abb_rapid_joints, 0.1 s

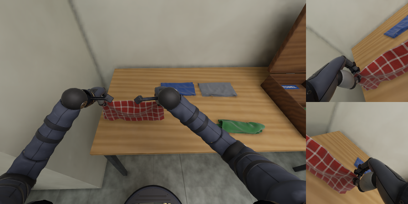R joints 37 14 -49 114 5 -95 47, 528 -29 197, 14 0 -99, 99 8 14, 0, tips 15 40 122, 23 53 124, 6 52 124, -10 43 56, -22 42 51. L joints 19 37 -20 123 21 -84 34, 526 240 197, 14 0 -99, -99 -1 -14, 0, tips 15 -42 123, 23 -54 125, 6 -54 123, -11 -43 56, -22 -42 51. Torso joints 774. Base. Head 0 50. Camera 127 0 681, 64 0 -77, 0 -100 0
T_ROB_R: MoveAbsJ [36.7,14.2,-48.8,113.6,4.8,-95.4,47.4], vmax, fine, tool0;
T_ROB_R: g_MoveTo 0.0;
T_ROB_R: Set_thumb [15.5,40.2,122.4];
T_ROB_R: Set_index [23.2,52.6,124.2];
T_ROB_R: Set_middle [5.7,51.7,123.6];
T_ROB_R: Set_ring [-9.8,43.1,56.1];
T_ROB_R: Set_little [-21.6,41.9,51.2];
T_ROB_L: MoveAbsJ [19.5,37.1,-19.7,123.0,21.5,-84.3,34.3], vmax, fine, tool0;
T_ROB_L: g_MoveTo 0.0;
T_ROB_L: Set_thumb [15.3,-41.9,122.5];
T_ROB_L: Set_index [23.0,-54.3,124.5];
T_ROB_L: Set_middle [6.3,-54.3,123.5];
T_ROB_L: Set_ring [-10.5,-43.4,55.8];
T_ROB_L: Set_little [-21.9,-42.0,50.9];
Set_torso [773.8];
Set_base [0.0,0.0,0.0];
Set_head [0.0,50.0];

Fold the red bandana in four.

T_ROB_R: MoveAbsJ [35.9,15.3,-47.7,114.5,3.9,-96.6,48.7], vmax, fine, tool0;
T_ROB_R: Set_thumb [15.8,47.6,119.7];
T_ROB_R: Set_index [22.3,49.2,123.0];
T_ROB_R: Set_middle [5.5,48.3,122.1];
T_ROB_R: Set_ring [-9.8,43.2,55.7];
T_ROB_R: Set_little [-21.2,42.0,51.3];
T_ROB_L: MoveAbsJ [22.7,35.1,-22.1,119.9,22.2,-83.3,31.9], vmax, fine, tool0;
T_ROB_L: Set_thumb [16.4,-48.8,120.1];
T_ROB_L: Set_index [22.3,-50.5,123.1];
T_ROB_L: Set_middle [6.1,-52.0,122.4];
T_ROB_L: Set_ring [-10.3,-43.2,55.9];
T_ROB_L: Set_little [-21.2,-41.1,51.5];
Set_base [-0.1,0.0,0.0];
Set_head [0.0,50.1];
